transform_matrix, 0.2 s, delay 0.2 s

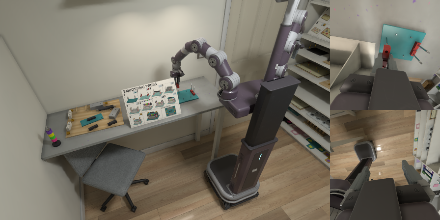R 231 -470 329, 0 0 -100, 0 -100 0, 94. L 496 378 160, 0 -1 -100, -1 -100 1, 17. Base. Camera -842 911 1094, 73 -22 -65, -34 -94 -5
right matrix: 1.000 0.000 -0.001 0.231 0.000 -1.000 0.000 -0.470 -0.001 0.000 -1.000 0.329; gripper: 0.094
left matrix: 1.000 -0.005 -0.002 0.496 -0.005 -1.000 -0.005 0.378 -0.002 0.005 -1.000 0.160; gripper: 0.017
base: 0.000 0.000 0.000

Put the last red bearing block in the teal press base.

right matrix: 1.000 0.000 -0.001 0.231 0.000 -1.000 0.000 -0.471 -0.001 0.000 -1.000 0.329
left matrix: 1.000 -0.005 0.000 0.496 -0.005 -1.000 -0.003 0.377 0.000 0.003 -1.000 0.145; gripper: 0.000
